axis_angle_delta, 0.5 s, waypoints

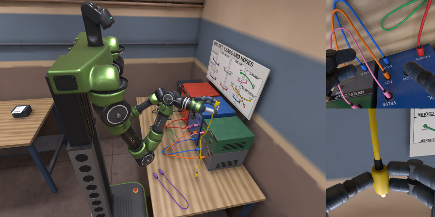R 578 -174 610, 100 0 -7, 0 100 0, 15, tips 0 -16 128, 12 16 130, -12 16 130. L 461 225 259, 24 -14 -96, 50 87 0, 60, tips 0 39 137, 12 -38 138, -12 -38 138. Base. Camera 145 -805 1061, 20 80 -56, 98 -21 4

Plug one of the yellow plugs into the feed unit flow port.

right position: -0.4 0.2 -1.9; rotation: -0.81 0.52 0.28 1.8; gripper: 0.0; thumb: 0.0 0.6 -0.3; index: 0.0 -0.5 -0.2; middle: 0.0 -0.4 -0.2
left position: 0.0 0.0 0.0; gripper: 6.0; thumb: 0.0 -0.1 0.0; index: 0.0 0.1 0.0; middle: 0.0 0.1 0.0
base: 0.0 0.0 0.0
